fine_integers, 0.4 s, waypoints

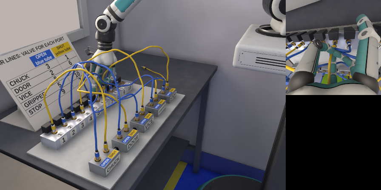R 673 251 967, 4 15 -99, -87 -48 -11, 0, tips 0 -7 133, 89 -29 145, 4 3 131, -6 8 132, -89 -29 146. Base. Camera 51 1040 1442, 42 -77 -47, -88 -47 -1
67298,25068,96719,-25785,15184,643,0,0,-667,13297,8877,-2910,14504,381,327,13101,-610,830,13230,-8856,-2875,14555,0,0,0

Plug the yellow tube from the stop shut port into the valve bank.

67020,25134,95588,-25770,15255,588,0,0,840,11835,8882,-2917,14497,-425,-545,12025,399,-611,11947,-8853,-2872,14556,0,-8,2
